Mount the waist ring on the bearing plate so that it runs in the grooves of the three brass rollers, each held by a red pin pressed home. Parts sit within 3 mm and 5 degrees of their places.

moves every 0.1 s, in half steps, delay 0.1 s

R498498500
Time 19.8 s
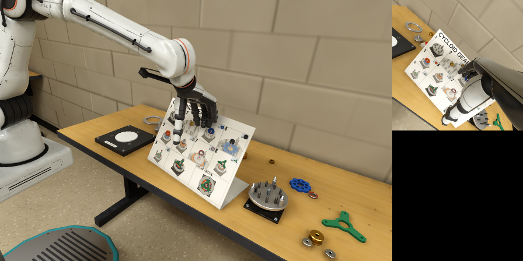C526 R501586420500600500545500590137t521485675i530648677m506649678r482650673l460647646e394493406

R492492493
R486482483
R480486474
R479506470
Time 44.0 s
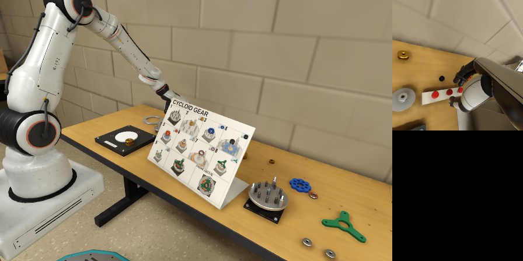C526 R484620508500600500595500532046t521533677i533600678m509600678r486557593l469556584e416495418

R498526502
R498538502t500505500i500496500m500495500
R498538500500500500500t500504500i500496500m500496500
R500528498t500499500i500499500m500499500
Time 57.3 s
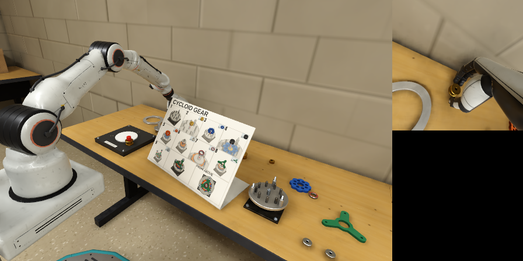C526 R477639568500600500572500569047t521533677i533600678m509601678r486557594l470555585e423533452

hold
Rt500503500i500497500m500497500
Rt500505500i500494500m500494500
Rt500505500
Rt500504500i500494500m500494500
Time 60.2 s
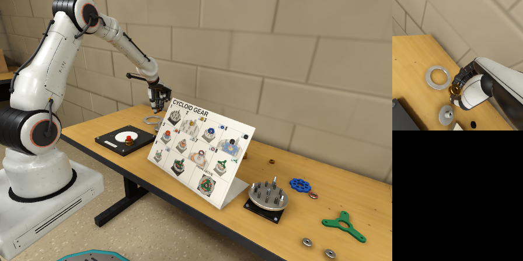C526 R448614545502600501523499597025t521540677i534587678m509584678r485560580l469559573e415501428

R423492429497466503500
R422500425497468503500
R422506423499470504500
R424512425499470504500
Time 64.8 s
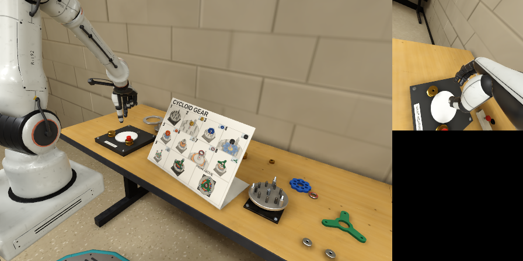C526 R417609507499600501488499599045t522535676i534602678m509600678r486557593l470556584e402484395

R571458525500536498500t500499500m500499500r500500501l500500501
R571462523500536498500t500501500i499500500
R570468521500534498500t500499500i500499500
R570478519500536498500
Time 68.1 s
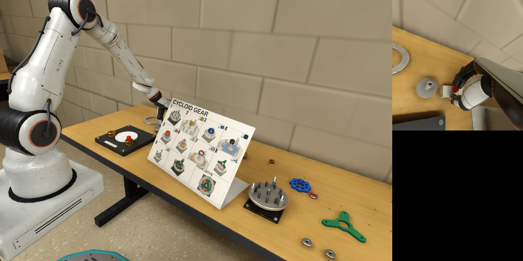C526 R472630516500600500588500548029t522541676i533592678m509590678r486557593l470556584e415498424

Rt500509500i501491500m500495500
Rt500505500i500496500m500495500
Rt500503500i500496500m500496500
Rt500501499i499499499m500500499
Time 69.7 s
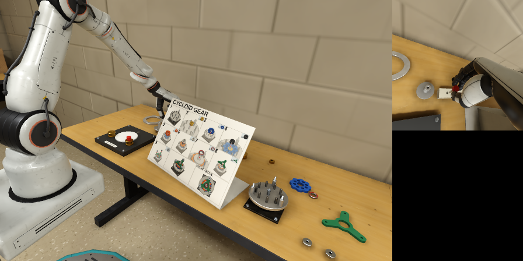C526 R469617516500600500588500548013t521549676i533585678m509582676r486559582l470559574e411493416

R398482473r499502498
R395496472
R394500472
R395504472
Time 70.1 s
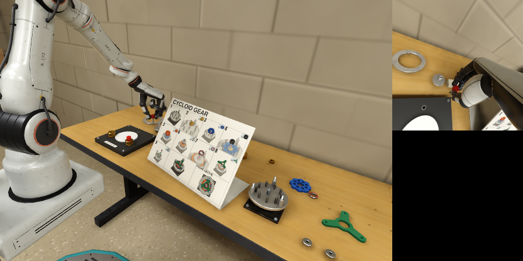C526 R445612510501600501588499548013t521549676i533585678m509582676r485560579l469559572e401487406

R393504470
R393506470
R392506473
R394508474
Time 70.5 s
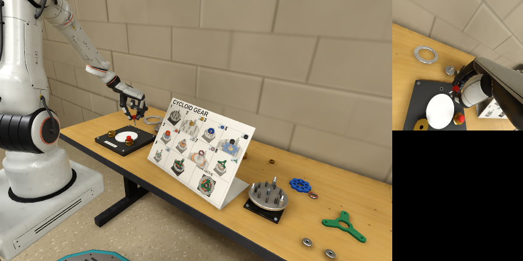C526 R425612506501600501588499548013t521549676i533585678m509582676r485560579l469559572e396486403

R398510473
R419514477
R441514482
R469510490
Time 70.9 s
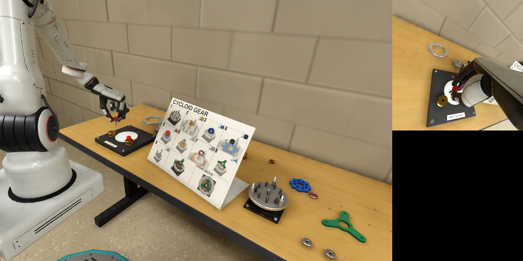C526 R402615501501600501588498548013t521549676i533585678m509582676r485560579l469559572e391486402

hold
hold
R502498498
R502500498t503506498r500501500
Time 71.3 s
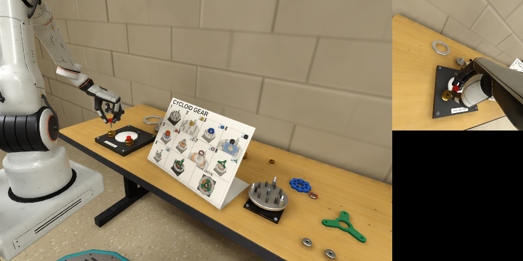C526 R400616500500600500588500548013t521549676i533585678m509582676r485560579l469559572e390486402

R500510492
R499518488
R498518490
R499514496
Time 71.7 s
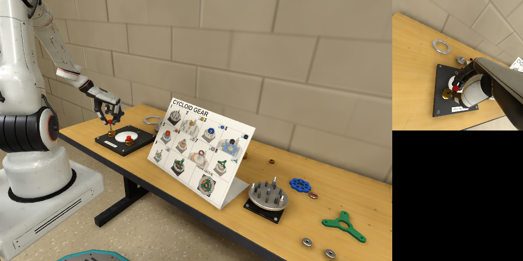C526 R399619499500600500588500548013t522549675i533585678m509582676r486561580l469559572e390486403

R502512498
R502512498
R502508498
hold
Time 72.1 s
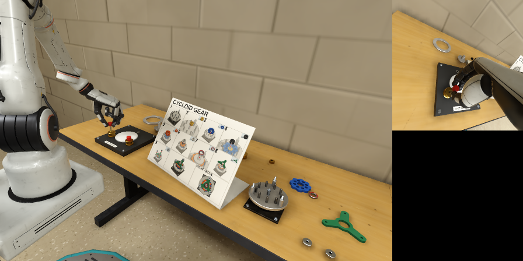C526 R399621499500600500588500548013t522550675i533585678m509582676r486561580l469559572e390487404

hold
R501496496
R501486496
R502478498
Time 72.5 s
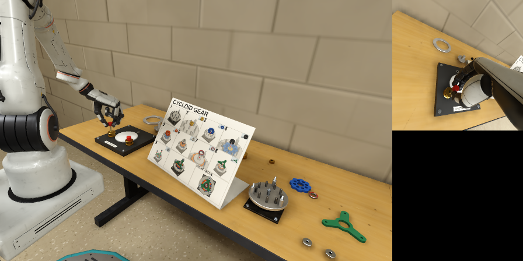C526 R399620499500600500588500548013t522549675i533585678m509582676r486561580l469559572e390486403

R502476498
R502482498
hold
hold
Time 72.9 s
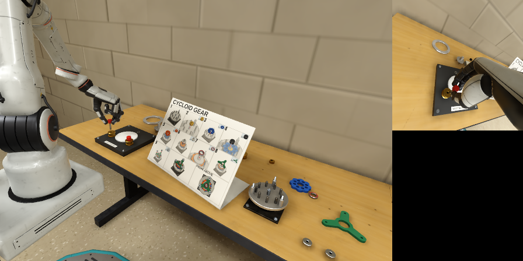C526 R399616498500600500588500548013t522549675i533585678m509582676r486561580l469559572e390486401

hold
Rt501505499i499493498
hold
R502498500
hold
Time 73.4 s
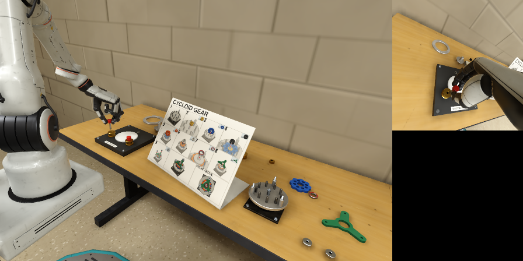C526 R399616499500600500588500548014t522549676i534585678m509582676r486561580l469559572e390486401

hold
hold
R504510499
R506522501
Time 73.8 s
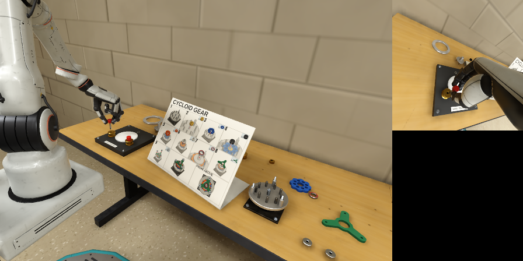C526 R399616499500600500588500548014t522548676i534585678m509582676r486561580l469559572e390486401

R506522501
R504514499
R502510498
R500510498
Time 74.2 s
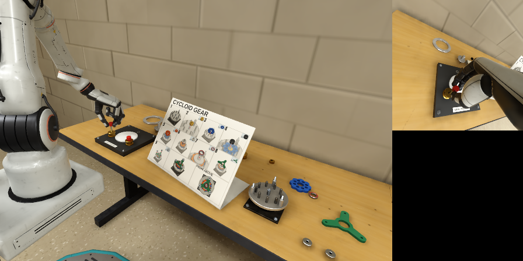C526 R400621499500600500588500548014t522548676i534585678m509582676r486561580l469559572e390487404

hold
R502500498
hold
hold
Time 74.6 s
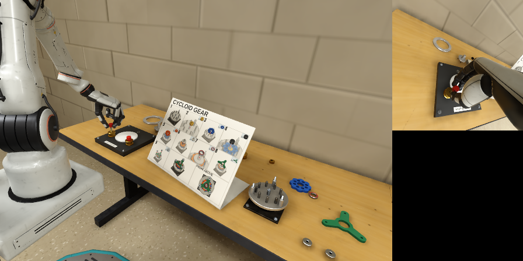C526 R400622499500600500588500548014t522548676i534585678m509582676r486561580l469559572e390487405

R502504498
R502510498
R500512498
R500510498
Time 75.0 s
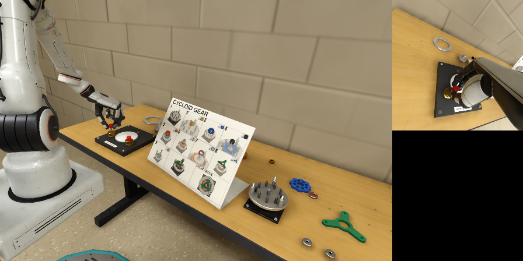C526 R400623499500600500588500548014t521548676i534584677m509582676r486561580l469559572e389487406

R502508498
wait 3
Rt501503499i500497499
Rt500499500i500499500
Ri500501500m500501500
Rt500499500i500502500m500502500
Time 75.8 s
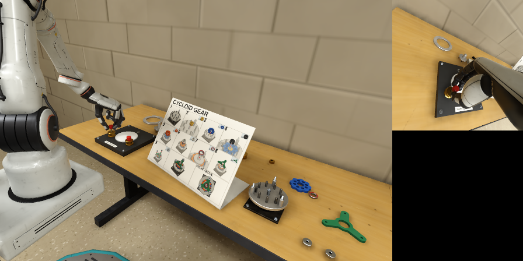C526 R400624499500600500588500548015t521547676i534585678m509582676r486561580l469559572e389488407

Rt500498500i500503500m500503500
Rt500497500i500503500m500504500
Rt500496500i500504500m500504500r500500501l500500501
Rm500505501r500498506l500499502
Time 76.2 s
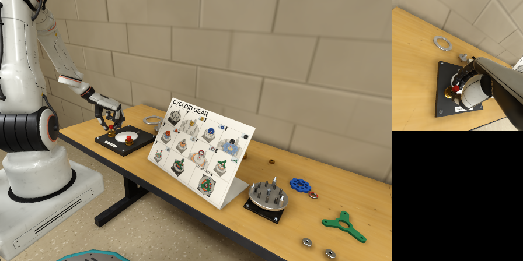C526 R400625499500600500588500548020t521545676i534588678m509585676r486561580l469559572e389488407

Rt500497501i500503501m500505502r500498505l501497507
Rr500498509l501498504
R502486500i500501500m500502501l501498507
R502466498r500499507l501499506
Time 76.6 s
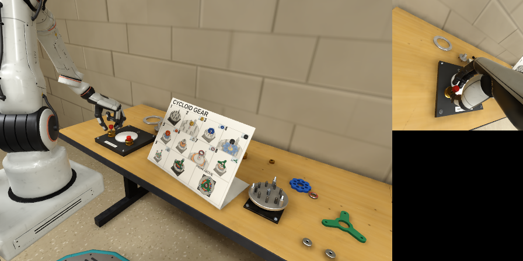C526 R400625499500600500588500548029t521541677i534592679m509591678r486558588l469557578e389488407

R509456504m500501500r500500503l501499505
R525466513r500499502
R530486516l500500501
R523506511
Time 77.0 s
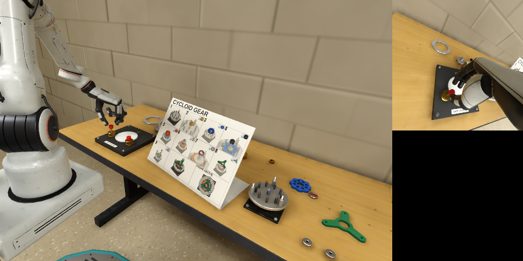C526 R403617501500600500588500548030t521541677i534592678m509592678r486557593l470555584e391486403

R513518505r500500501
R506522501
R502524498
R502530498
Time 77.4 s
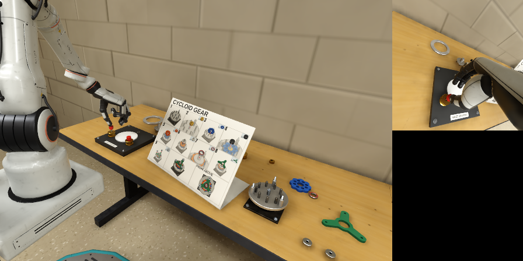C526 R405620503499600500588501548032t521539677i534592678m509592678r486557594l470555584e391487406

R503532497
R503530495t501503499
R503524495
Rt502504499
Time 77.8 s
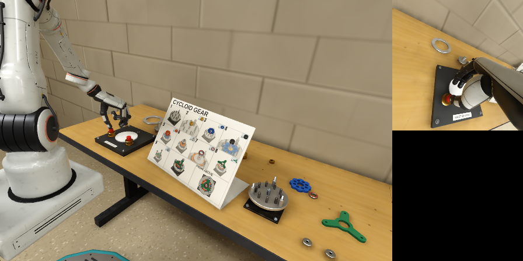C526 R405623503498600500588502548032t520539676i534592678m509592678r486557594l470555584e391488408

Rt502505500
hold
hold
R505506497t502505500
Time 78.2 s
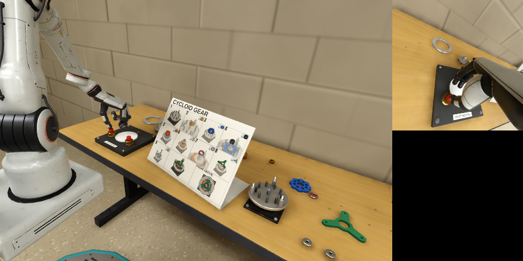C526 R405623503497600500587502548032t520539676i534592678m509592678r486557594l470555584e391488408

R505492497t502506500
R503480497t502506500
R500472498t500500501
R500480498t499497500
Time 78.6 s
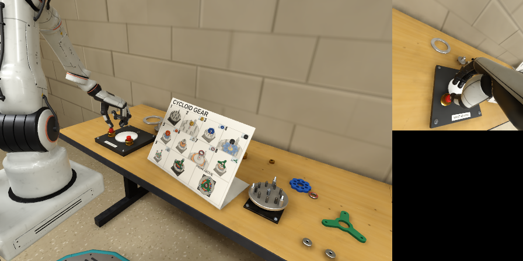C526 R406621502499600500588501548026t523545677i534592678m509592678r486557594l470555584e391487406

Rt499497500
hold
R502498498
hold
Rt499493501i499509502m499495497
Rt499477503i497527504m498479480
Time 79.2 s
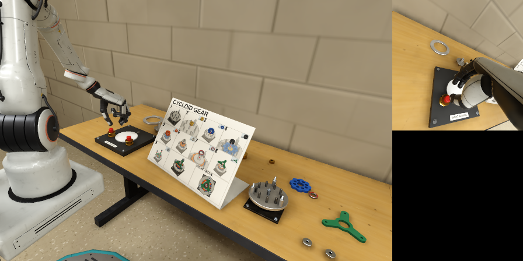C526 R405619502500600500588500548030t522541677i534592678m509592677r486557594l470555584e391487405

Rt499460502i494539502m499469453
Rt501457498i493538497m501477444
Rt501466495i492529494m502493458
Ri493516496m501500480
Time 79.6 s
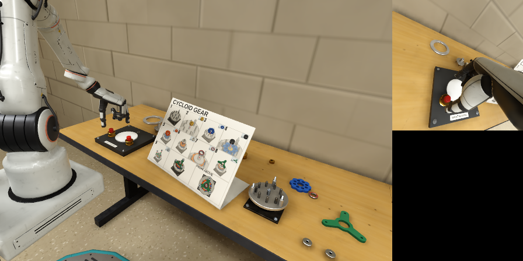C526 R405619502500600500588500548081t521496678i527637679m508560621r486557594l470555584e391487405

Ri496507498m500500493
Rm500501494
hold
R503490503t500505501i500488502
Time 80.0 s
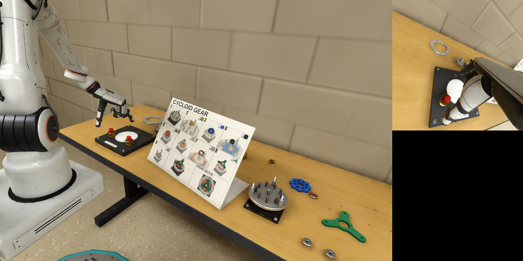C526 R405619502500600500588500548100t522484675i522649676m509561607r486557594l470555584e391487405

R509470512t500510502
R518460525500498500500t500513501i500488501
R527464539500496500500t500513500i500489500
R533478548500496500500t500510500i500488500
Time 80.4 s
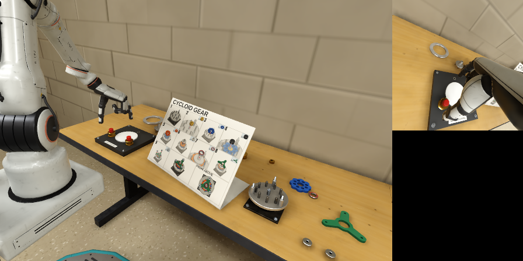C526 R407614506500600500587500549083t522494677i522636678m509562605r486557594l470555584e392487404

R537486555500496500500t500511500i500489500
R537492557t500512500i500488500
R537494555502496500500t500511500i500488499
R535498556t500510500i500488492
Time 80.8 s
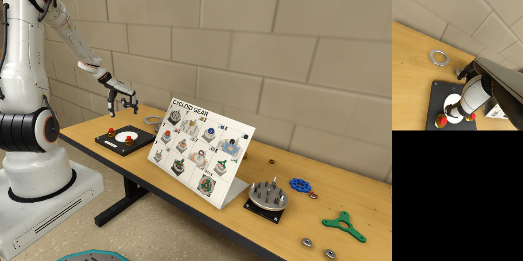C526 R416611519500600499586501551057t522511677i522618678m509562605r486557594l470555584e395490413

R535500556502496500500t500509497i501488483
R537502555502496500500t500509491i502489481
R537502555504496499500t501510483i502491488
R537506555504496499500t500506487i500497495
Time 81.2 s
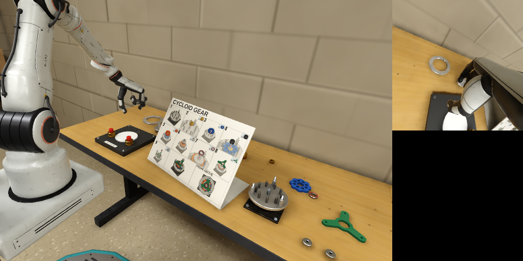C526 R424611531499600499584501554035t522525671i524600659m509562605r486557594l470555584e397494422

R535508556502496500500t500504490i500498499
R537512555502496498500t500505493i500497500
R534514554503496497500t501504495
R534516552504496499500t501504498
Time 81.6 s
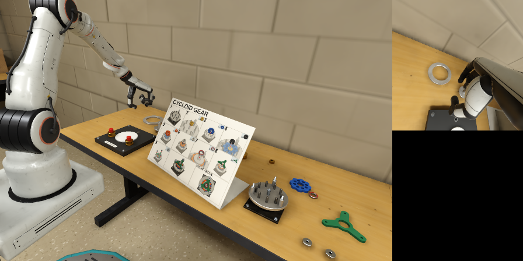C526 R431614544500600499582501557026t523532656i524596657m509562605r486557594l470555584e400501432

R534518554
R534522554502496500500t500502500
R532524550t500502499i500499499
R532526550504496499500t501504499i501496499m500500499r500500498l501500499
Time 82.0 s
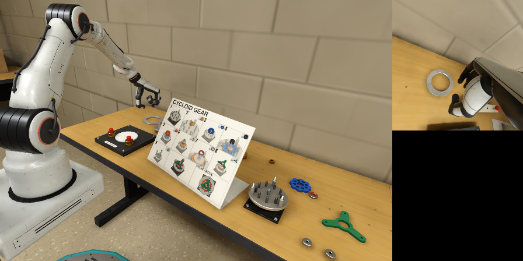C526 R439618555500600498581501559022t523535655i524595657m509562605r486557594l470555584e404510441

R532530550504496499500t500501500i500499500m500500501r500500499l501500500
R534532550t501502500i500501500m500500501r500500501
R531532548504498499500t500501500r500500501l500500501
R528532545504496499500
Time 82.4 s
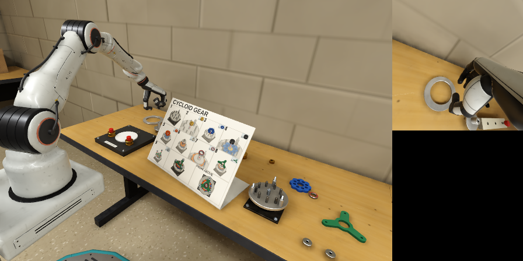C526 R446625567500600499579501561019t524538654i524594656m509562606r486557594l470555584e408522450

R525530540
R519522529502498500500
R509510512
R502500502
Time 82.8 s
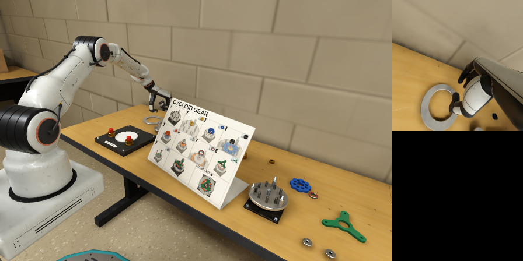C526 R451631574500600498578501562019t524539654i524595656m509562606r486557594l470555585e410530455

hold
hold
R500498498502500500500
R500500498t500502500i500498500
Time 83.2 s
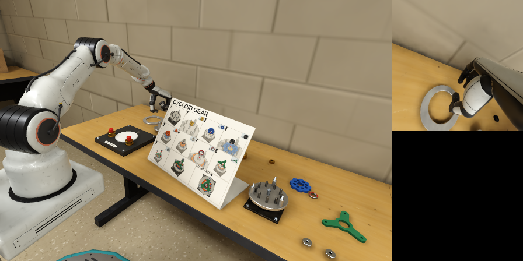C526 R451631575500600500578500562019t524539654i524595656m509562606r486557594l470555585e410531455

R502518498
R502542498t501507498i501493498m500500497r500500497l500501498
R503558497t500499500i500499500m500501500r499500500l501500500
R502558498t501505498i501495498m500500498r500500498l501500499
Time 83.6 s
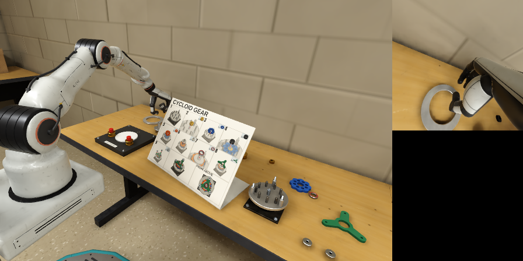C526 R451636575500600500578500562014t524542654i525592656m509562605r486557593l470556584e410533456

R502546498t500498501i500501501m500500502r500500501l500500501
R502532498t500501500i500498500m500500501
R500516498t500498502i499502503l500500501
Ri499503503
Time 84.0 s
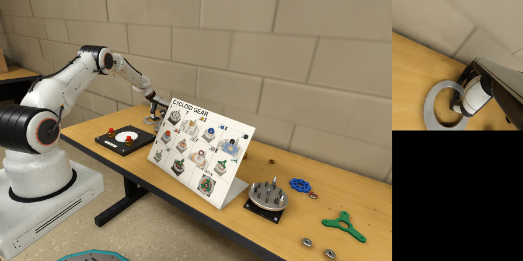C526 R452645575500600500578500563011t524543653i525589654m509562605r486557593l470556584e411538458

Rt500498502i499504503
Rt500498502i499505503
Rt500501502i499502503
Rt501504502i500498503
Ri500498502
Rt500504501i500497502
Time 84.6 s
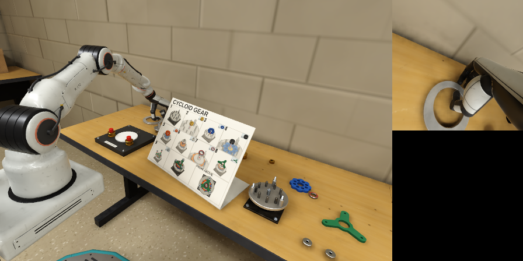C526 R452645575500600501578499562008t524546654i525587655m509562605r486557593l470556585e411538458

Rt500503500i500497501
Ri500501501
Rt500499500
Rt501503499i501496499m500500499r500500499l501500499
Rt501510496i501489496m500500496r500500496l501500496
Rt502516494i503484494m500500495
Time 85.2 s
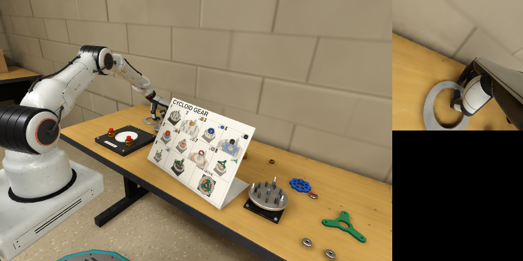C526 R452645575500600501578499562005t524548653i526586654m509562604r486557593l470556584e411538458

Rm500500495r500500496l501501496
Rm500500495r500500496l501501496
Rt503516494m500500496r500501496
Ri501486494m500500496r500501496l500501497
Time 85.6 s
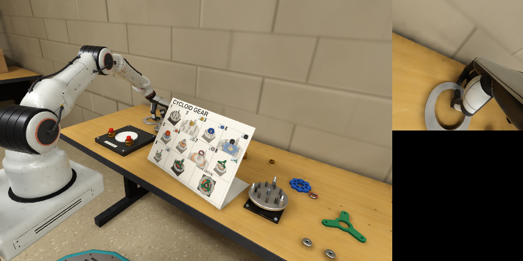C526 R451645575500600501578499562004t524548653i527584654m509562598r486557588l470556579e411538458

Rm500500496r500501496l500501497
Rm500500496r500501496l500501497
R500506492m500501496r499501497l500501497
R500498492
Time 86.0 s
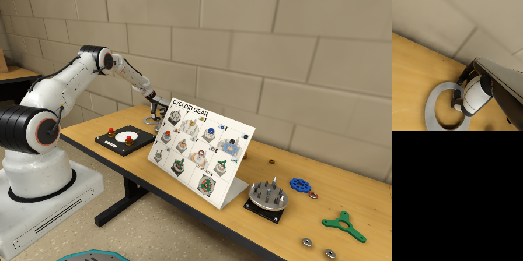C526 R451645575500600501578499563003t524549653i526584654m509562592r486558582l470558574e411538458

R501488494m500502498r499502498l500501498
R499476494
R500462498
R500458498t502516492m500500499r500502499
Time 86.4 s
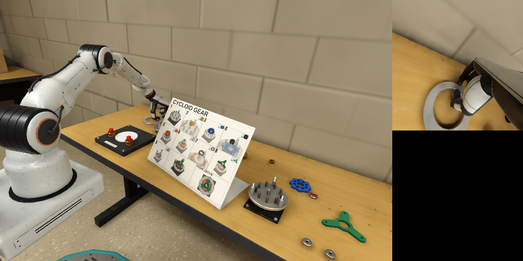C526 R451642575500600500578500562004t525548654i526584655m509564590r486560580l469559572e411535457

R502472498
hold
hold
hold
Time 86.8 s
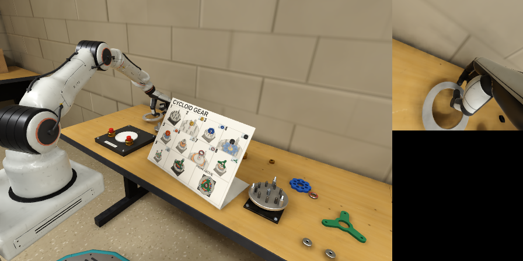C526 R451638575500600500578500562004t525548654i526584655m509564589r486561579l469559572e411534456

hold
hold
R499496496
hold
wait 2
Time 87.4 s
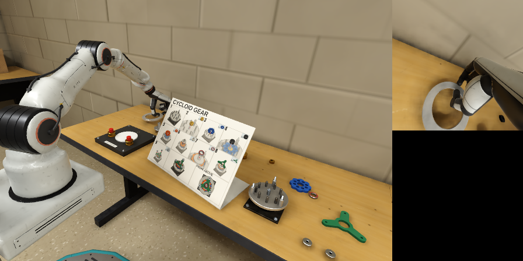C526 R451638575500600500578500562004t525548654i526584655m509564589r486561579l469559572e410533456

R502484498
R501470496
R501452496
R498442492
R495434479498502502500
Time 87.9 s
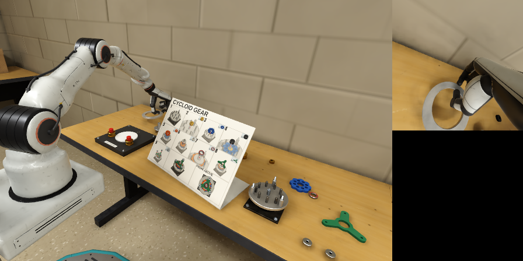C526 R451631574501600500578499562004t525548654i526584655m509564589r486561579l469559572e410529454

R493434459498504502500
R487440433500506500500
R483450414498510500500
R481462404498510500500
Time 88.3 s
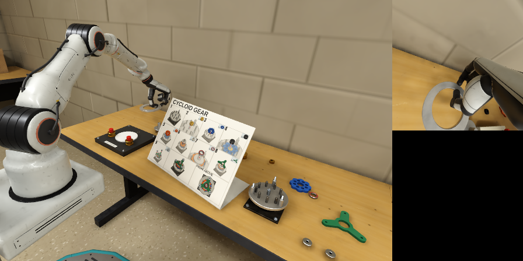C526 R449618564500600501580499560004t525548654i526584655m509564589r486561579l469559572e407513443

R481472398498510500500
R480482392496512501500
R479488394497512503500
R479496394497512503500
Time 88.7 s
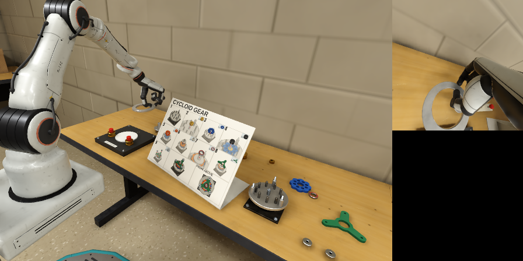C526 R444613545501600502584498554004t525548654i526584655m509564589r486561579l469559572e404501431

R479500394494512501500
R481502398494512501500
R483502403496510501500
R483506416496508501500
